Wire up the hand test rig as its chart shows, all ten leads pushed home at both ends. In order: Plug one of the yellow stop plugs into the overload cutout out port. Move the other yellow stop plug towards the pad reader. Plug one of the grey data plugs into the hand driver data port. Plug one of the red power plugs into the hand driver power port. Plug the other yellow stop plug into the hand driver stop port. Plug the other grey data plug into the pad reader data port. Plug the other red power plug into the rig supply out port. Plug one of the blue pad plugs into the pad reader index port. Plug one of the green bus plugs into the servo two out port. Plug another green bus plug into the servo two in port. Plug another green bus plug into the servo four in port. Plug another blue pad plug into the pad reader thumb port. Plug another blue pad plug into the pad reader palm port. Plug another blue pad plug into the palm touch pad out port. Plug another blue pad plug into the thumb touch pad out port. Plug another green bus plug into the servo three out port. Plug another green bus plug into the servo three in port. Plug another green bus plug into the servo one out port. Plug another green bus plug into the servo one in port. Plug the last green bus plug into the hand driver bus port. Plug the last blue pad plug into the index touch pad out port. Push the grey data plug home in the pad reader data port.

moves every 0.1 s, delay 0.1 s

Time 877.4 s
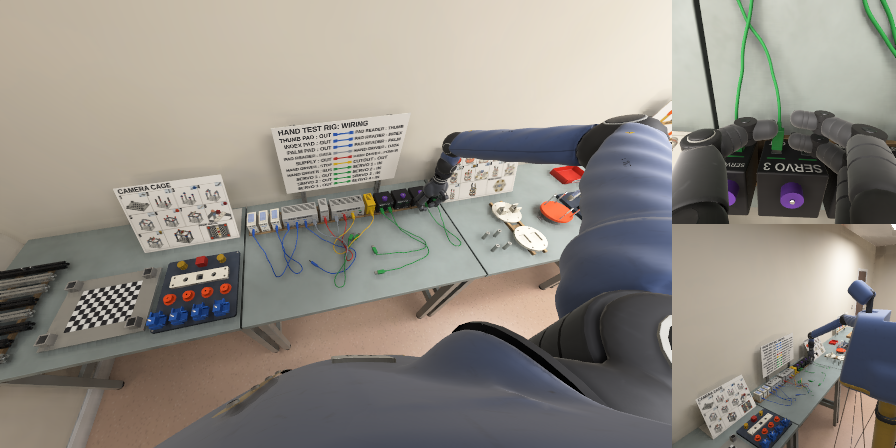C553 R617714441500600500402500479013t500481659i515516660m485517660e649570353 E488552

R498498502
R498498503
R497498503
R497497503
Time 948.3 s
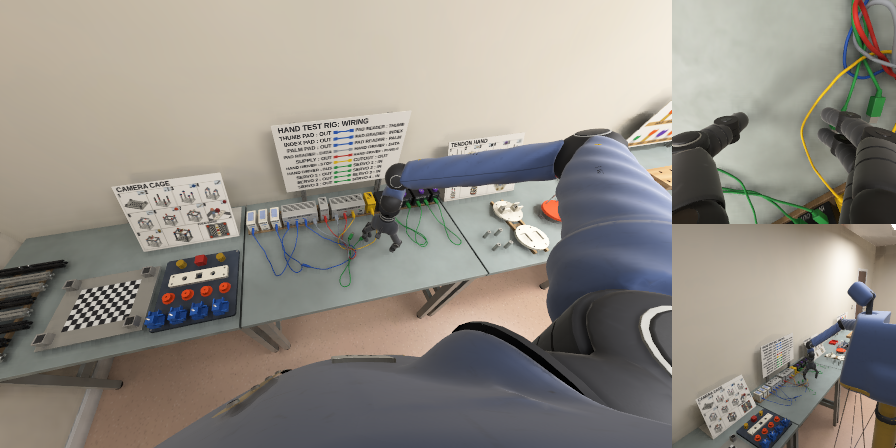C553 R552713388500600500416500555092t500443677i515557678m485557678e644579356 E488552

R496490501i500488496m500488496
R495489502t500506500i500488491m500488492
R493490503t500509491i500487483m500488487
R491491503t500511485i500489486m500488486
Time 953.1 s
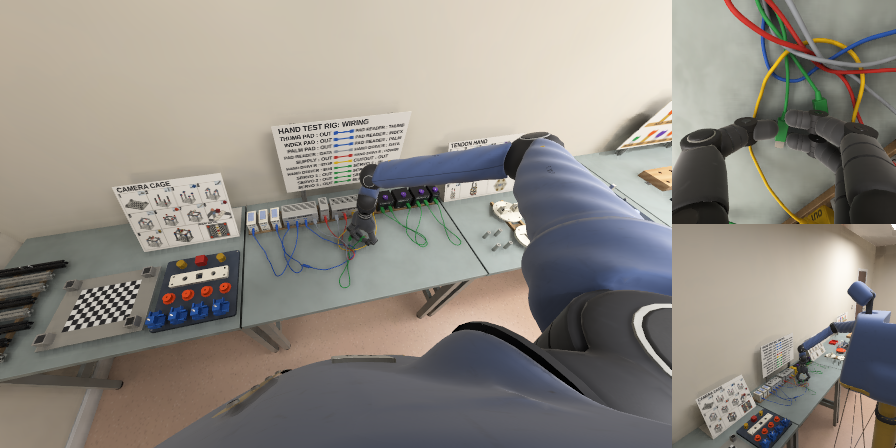C553 R533721397500600500426500567008t500482659i515510661m485514660e624587367 E488552

hold
R499497499
R500494500
R502490501m500496498
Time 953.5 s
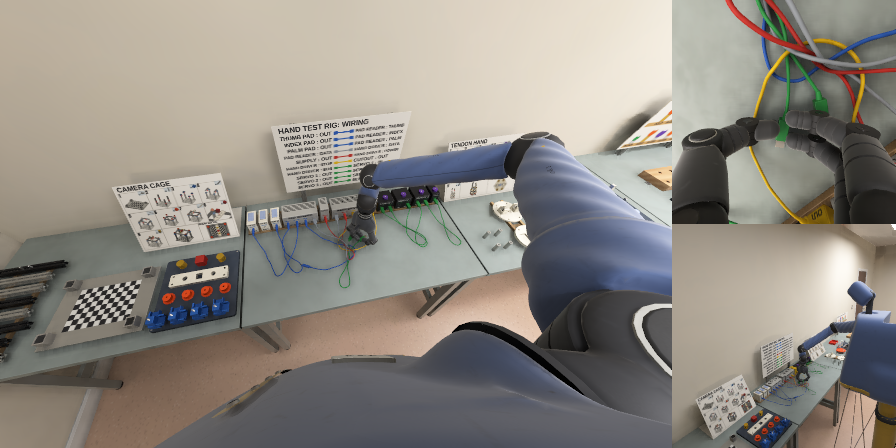C553 R533721397500600500426500567006t500484659i515510659m485513661e624587367 E488552

R504487501i500498500
R507485502e507490499
R510484504
R513483506
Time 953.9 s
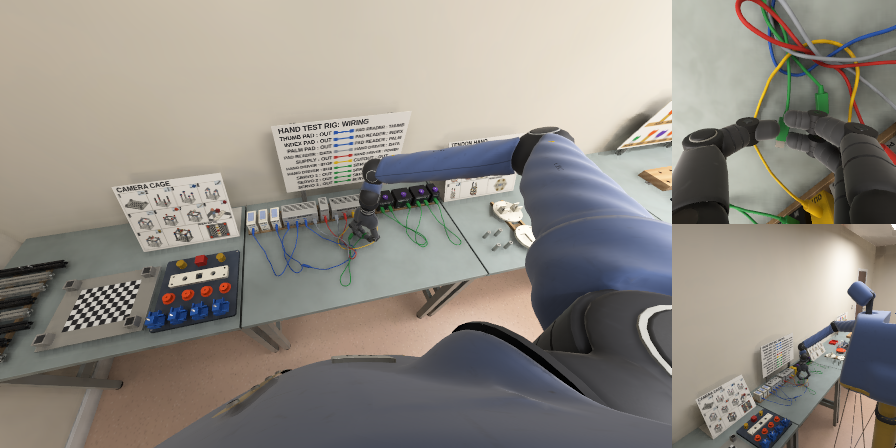C553 R535715398500600500426500567005t500484659i515509659m485513661e627583366 E488552

R514485506
R514488506500499500500
R515490507
R516491506500499500500
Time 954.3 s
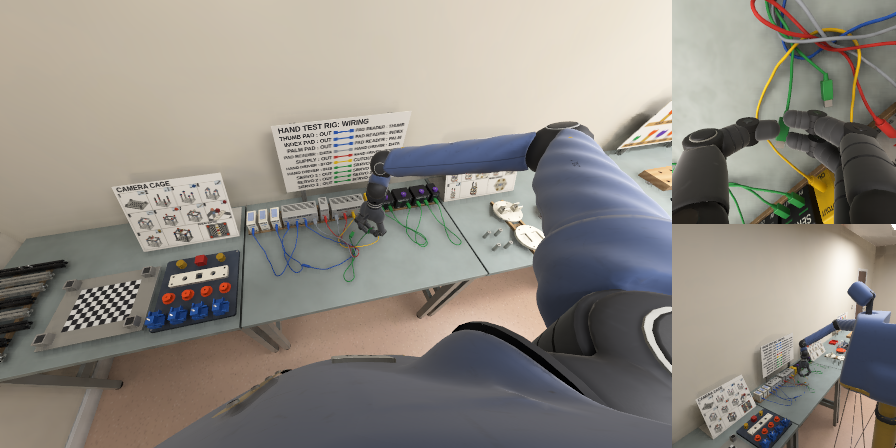C553 R542710402500600500425500567005t500484659i515508659m485513661e632579364 E488552

R518492505499498500500
R518492505e511492494
R517493505500498500500
R518495505500497499500
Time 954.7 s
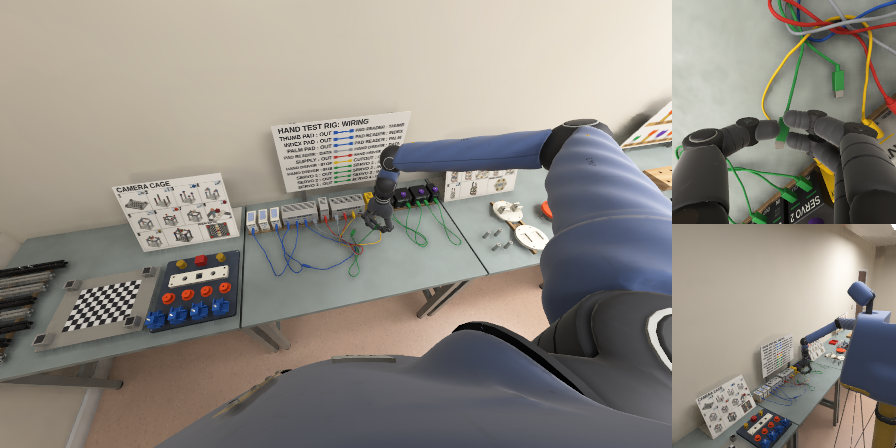C553 R549707405499600500424500565005t500484659i515508659m485513661e637576361 E488552

R519496504500496499500
R518496504501495500500
R519497505501494500500
R519497505500494500500
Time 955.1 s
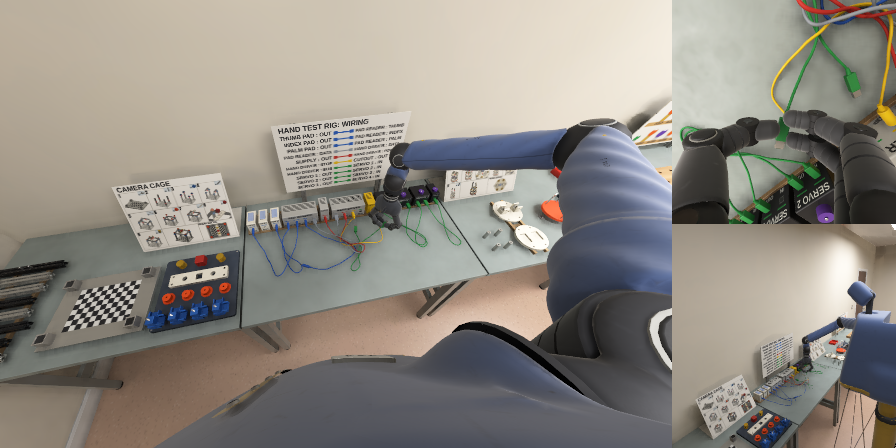C553 R558706407500600500420500560005t500484659i515508659m485513661e642574358 E488552

R519497505500494500500
R517498504500495500500e508495495
R514498502500495500500
R509497501t500503499m500495497
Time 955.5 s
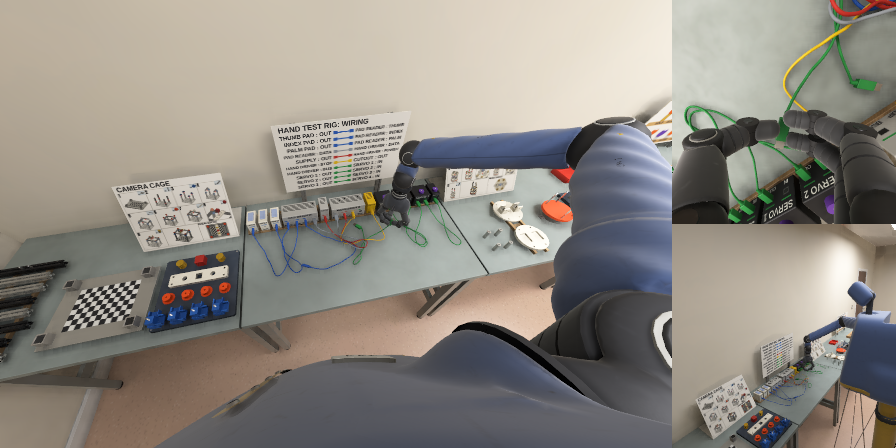C553 R566705410499600500415500552005t500484659i515508659m485513661e646572355 E488552

R505498501500498499500
R502499500
hold
hold
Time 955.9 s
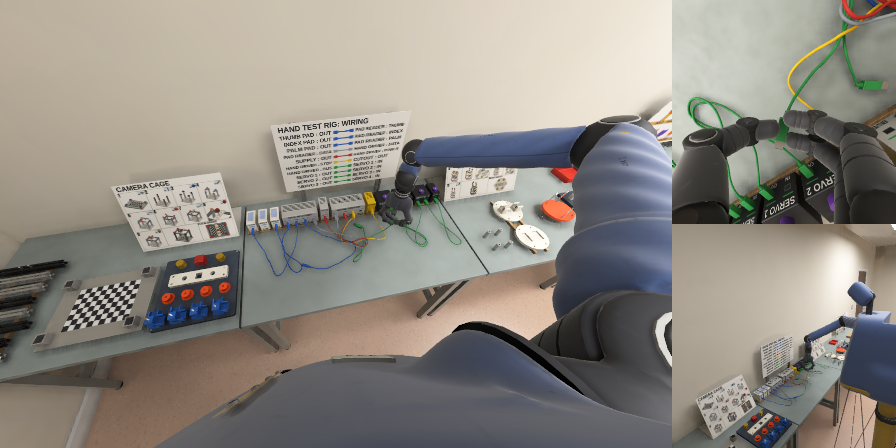C553 R568705410500600500413500550005t500483659i515508659m485513660e647571355 E488552

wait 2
R501499499500501500500
R503500499500502500500
R507501498500504500500
R510503498501505500500
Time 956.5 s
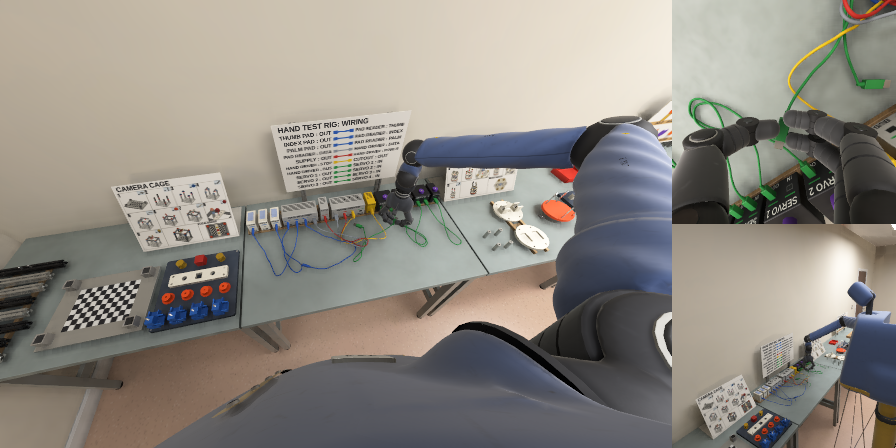C553 R569705410500600499414500551005t500483660i515508659m485513660e648571354 E488552

R511504498501506500500
R512505497500507500500
R513505497500508500500
R513506498500508500500
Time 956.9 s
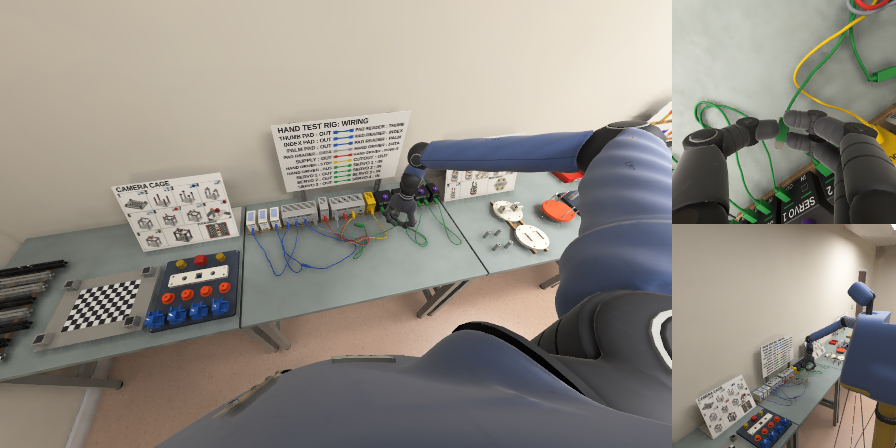C553 R574708410500600500419500559005t500483660i515508659m485513660e651572352 E488552

R514505499500508500500
R514504498501508500500
R514502498501508500500
R514501498500508500500
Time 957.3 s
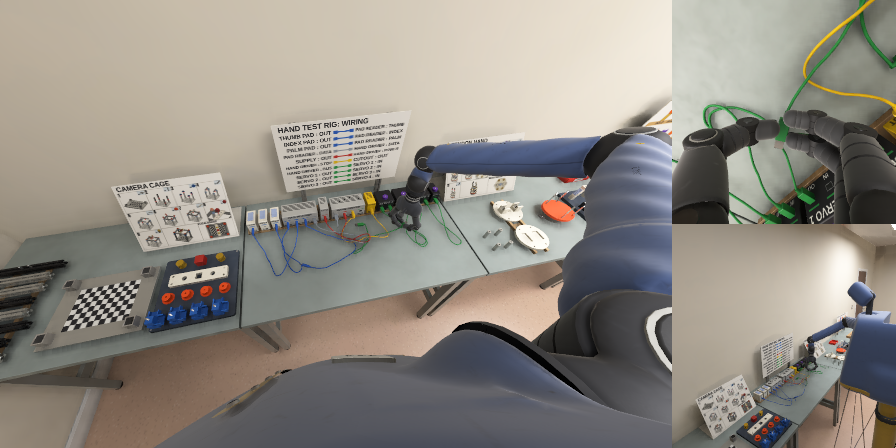C553 R581711409500600500427500569005t500483660i515508659m485513660e654574348 E488552

R514501499500508500500e506499494
R514501499500508500500
R513501497500508500500
R511502495500508500500
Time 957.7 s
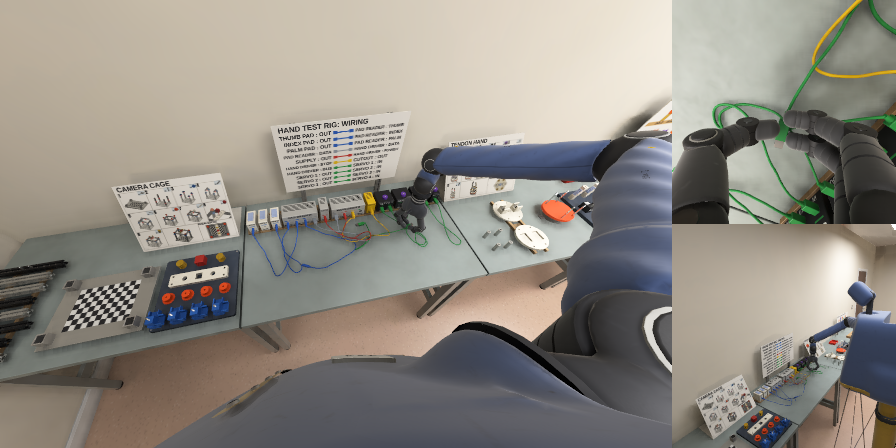C553 R588713409500600500438500578005t500483660i515508659m485513660e658574344 E488552

R504501492501508500500
R495500489501507500500
R488501490500504500500
R484501492
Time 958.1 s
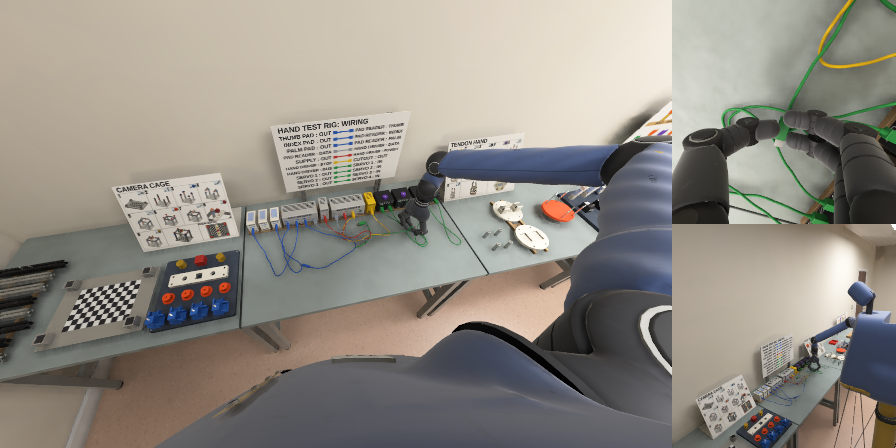C553 R589714406499600501446499584005t500483660i515508659m485513660e660575342 E488552

R484501495
R485501496
R485501495
R485502495e491502508
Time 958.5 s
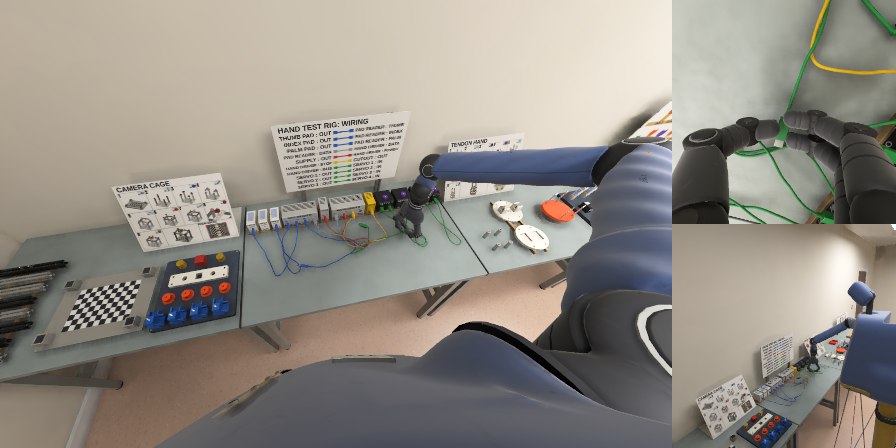C553 R583715404499600500447500585005t500483660i515508659m485513660e657577345 E488552

R485503496
R486504498
R489506498
R490506498
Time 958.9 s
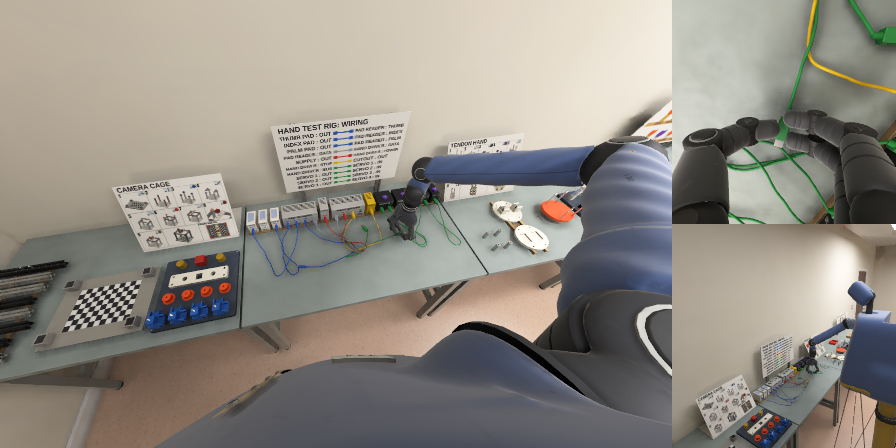C553 R576717403500600500447500585005t500483660i515508659m485513660e654578348 E488552

R492504498
R495501499
hold
hold
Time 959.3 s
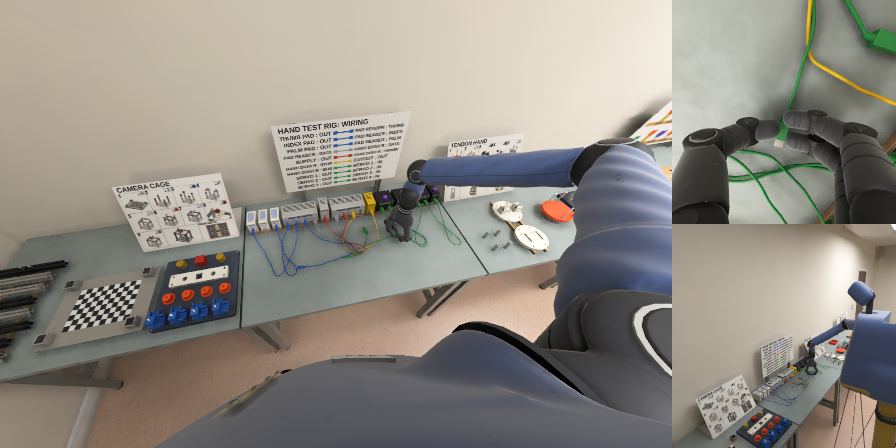C553 R573720403499600500447500585005t500483660i515508659m485513660e651580349 E488552

hold
hold
hold
R499500499
R499501499
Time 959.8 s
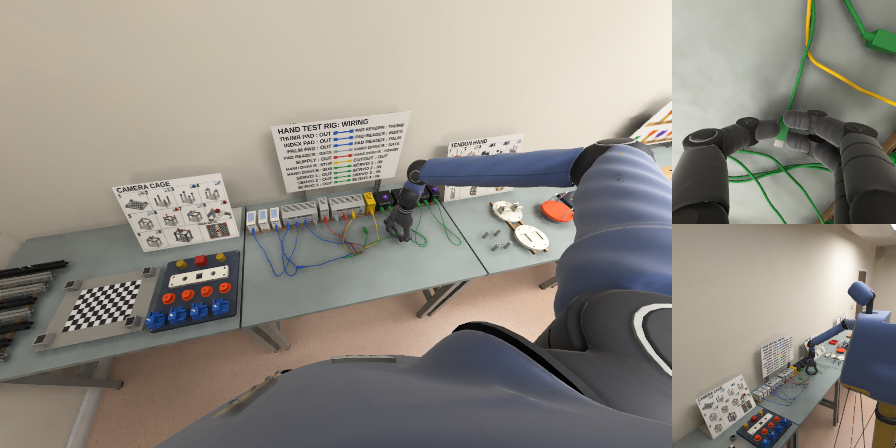C553 R573720403499600500447500585005t500483660i515508659m485513660e651580349 E488552

R500501499
R500500499t500502499m500496498
Rt500501500m500499500
Rt500499500i500501500m500501500
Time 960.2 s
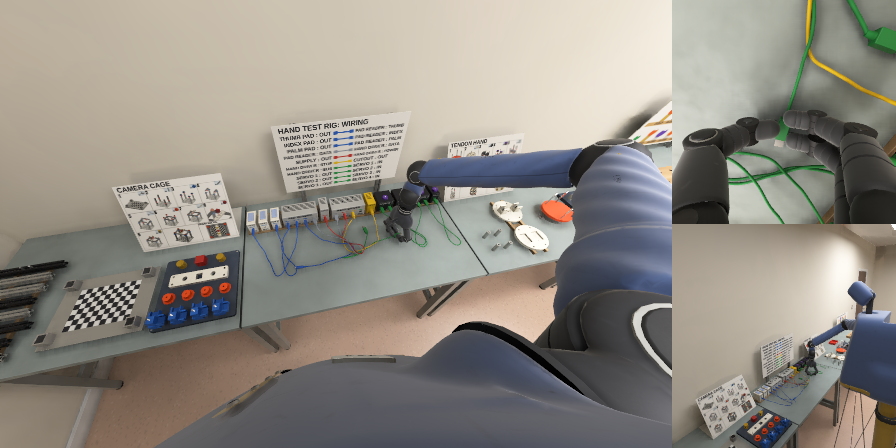C553 R573721403499600500447500585005t500483659i515508659m485513660e651581349 E488552

Rt500497500i500503500m500502500
Rt500496500i500504500m500504500
Ri500508501m500504500
hold
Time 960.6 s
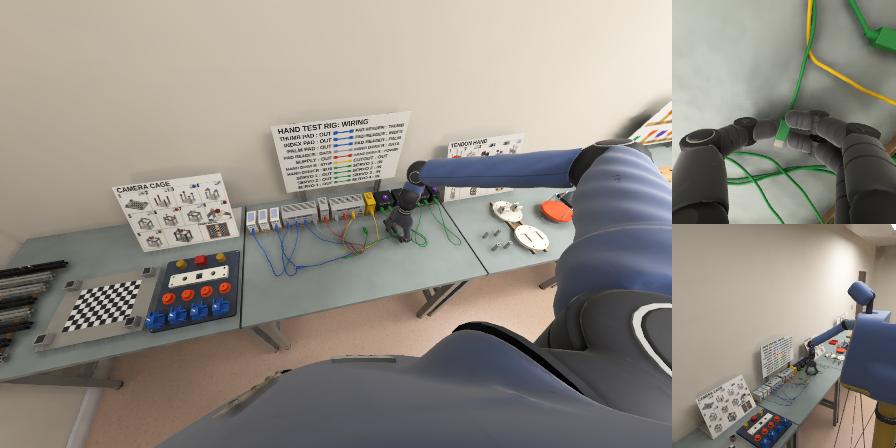C553 R573721403499600500447500585011t500480660i515511659m485516660e651581349 E488552

Rt500500499
Ri500502500
hold
R499499498500501500500i500501500
R498499498500503499500
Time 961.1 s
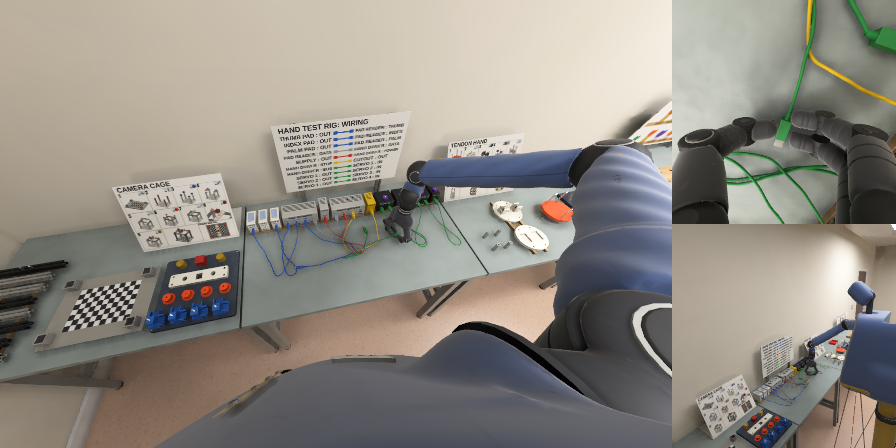C553 R573721403499600500447500585015t500480659i515517660m485518661e651581349 E488552

R496500498500505499500
R495500497500505500500
R496500497500505500500
R497499498
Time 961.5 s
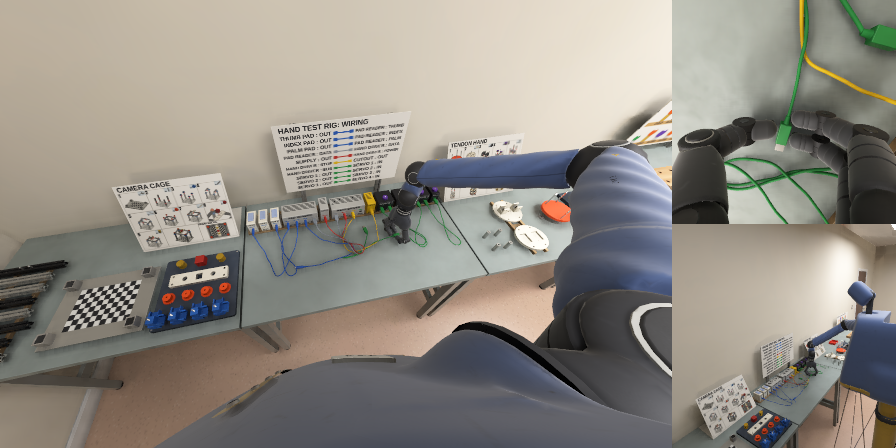C553 R572721402500600500453500588015t500480659i515518660m485518661e651582350 E488552

hold
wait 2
Rt500503500i500498500m500497500
Rt500505500i500495500m500494500
Rt500505500
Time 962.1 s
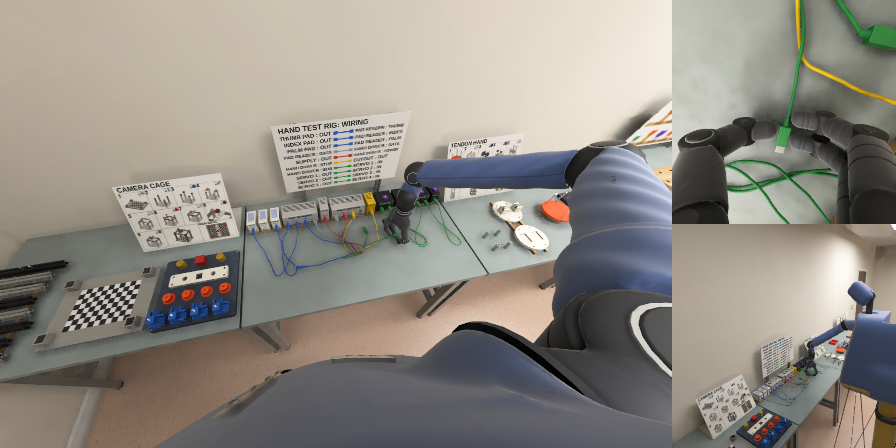C553 R572722402500600500454500589014t500481659i515518660m485517660e650582350 E488552

Rt500504500i500495500m500494499
Rt500499500i500495500m500500499
Rt500500499i500499500m500498499
Rt500503498i500498498m500496498
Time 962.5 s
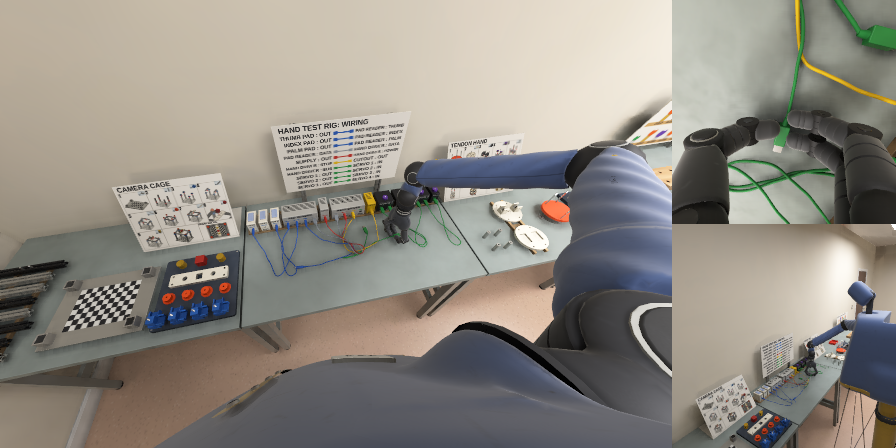C553 R572721402500600500454500589007t500483659i515513661m485514661e650582350 E488552

Rt500506497i500497497m500494497
Rt500507497i500496498
Ri500496498m500494497
Rt500506497
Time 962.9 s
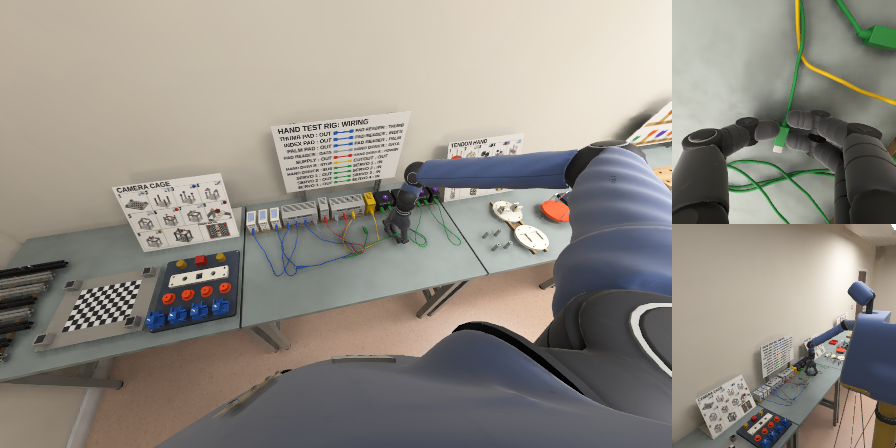C553 R572721402500600500454500589007t500483659i515512660m485513661e650582350 E488552

hold
R500497499t500507496i500495498m500493497
R500495499
R501492499
R502488500
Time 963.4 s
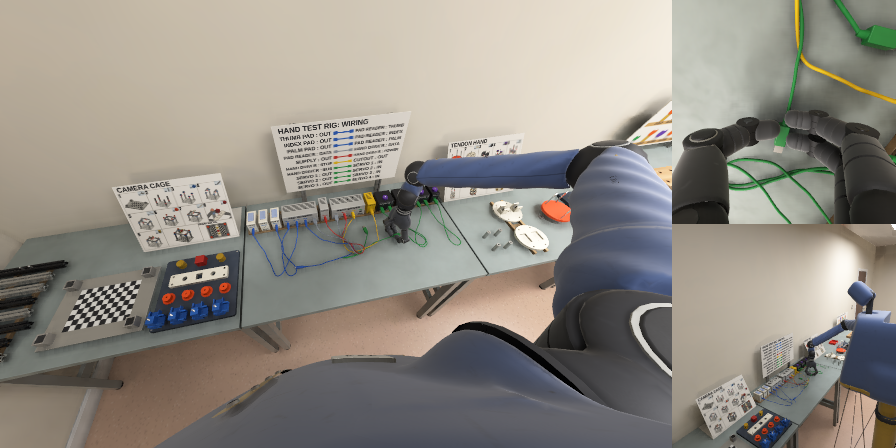C553 R572720402500600500454500589004t500484659i515508658m485514661e651581349 E488552

R505487502500499500500
R509487504500497500500
R512488505500496500500
R513489505500496500500e505491497
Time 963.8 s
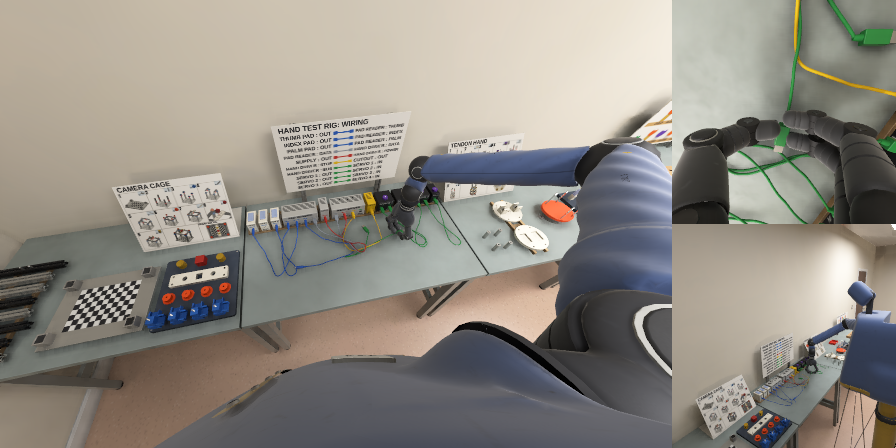C553 R575716404500600500452500588004t500484659i515508658m485514661e653579348 E488552

R513489504500496499500
R514489505500496499500
R514490505500494500500
R513491505500493500500
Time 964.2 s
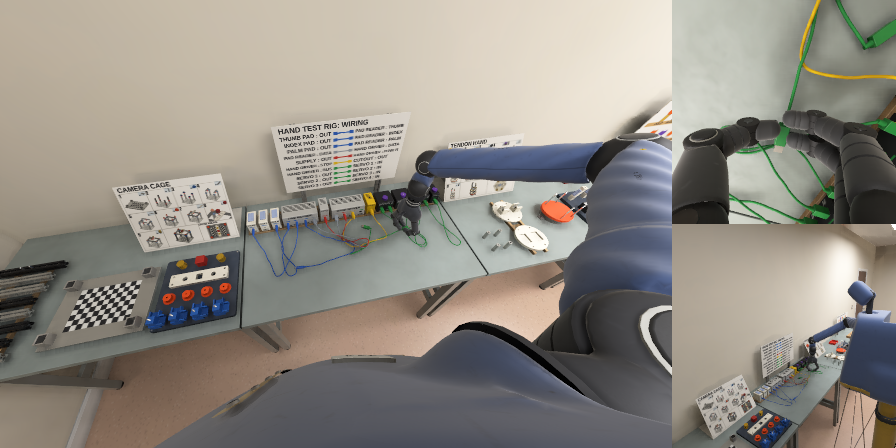C553 R582712406500600500446500584004t500484659i515508658m485514661e655576347 E488552

R513492504500491500500
R514493505500489500500
R515493505500488499500
R515494505500488499500
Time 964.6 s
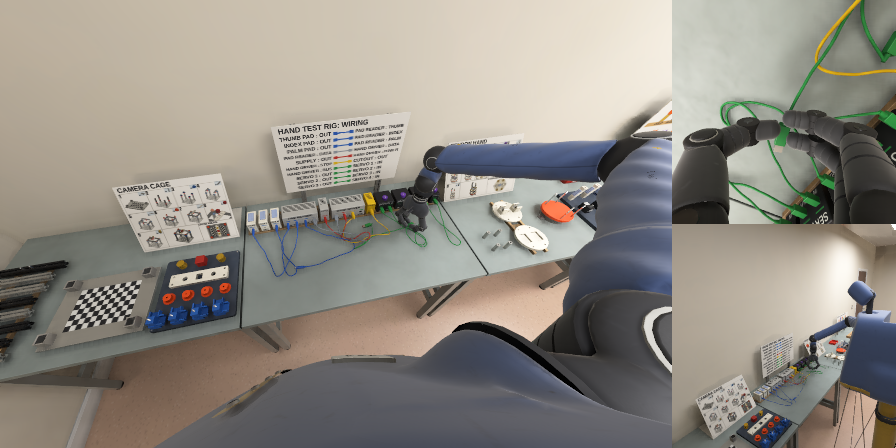C553 R588709409500600500434500575004t500484659i515508658m485514661e658573344 E488552

R515494505500488500500
R515494505500488500500
R516494505501488500500
R515494505501488500500
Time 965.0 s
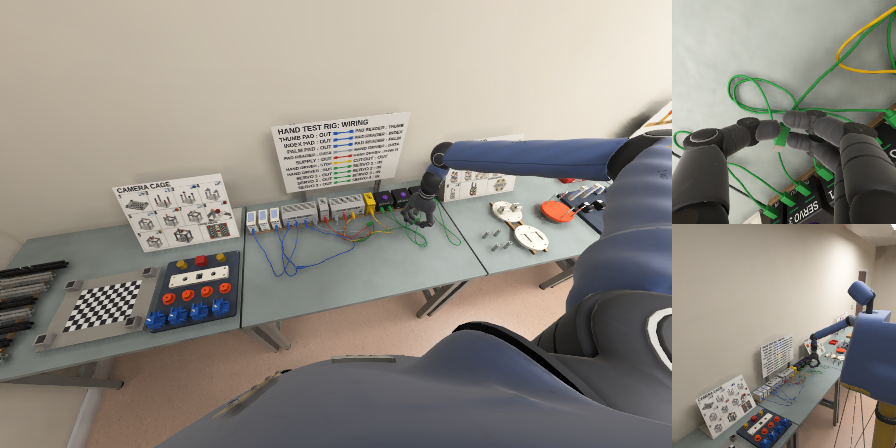C553 R596707412500600500420500559004t500484659i515508658m485514661e661571341 E488552

R512495506500487500500e501494501
R508495507500486499500
R503496506500485499500
R499496505500485500500
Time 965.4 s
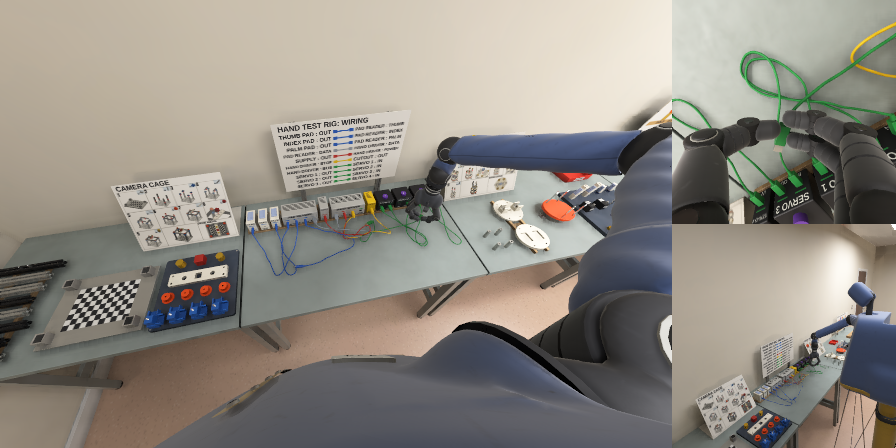C553 R599704415500600500410500544004t500484659i515508658m485514661e662567342 E488552

R496497505500485500500
R495497506500484499500
R494497506500484499500
R494497506500484500500
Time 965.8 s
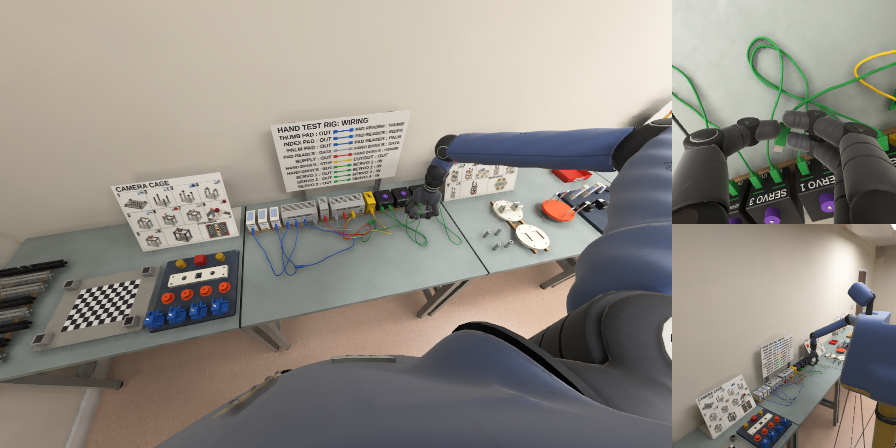C553 R598704418501600500402501521004t500484659i515508658m485514661e660567344 E488552

R493498505500483500500
R492499505500484500500e491498509
R491500506501484500500
R490501506501484499500
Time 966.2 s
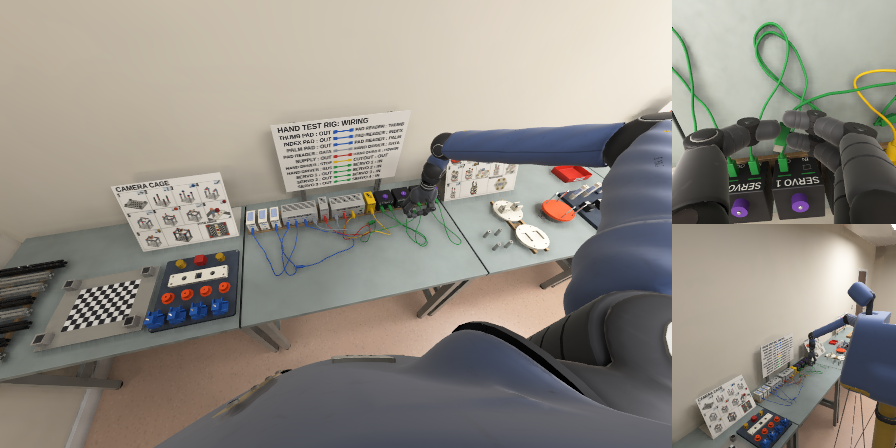C553 R595704421500600500400500496004t500484659i515508658m485514661e657566347 E488552

R487503506500484499500
R485505507500484499500
R486507508501486499500
R488507508501488499500
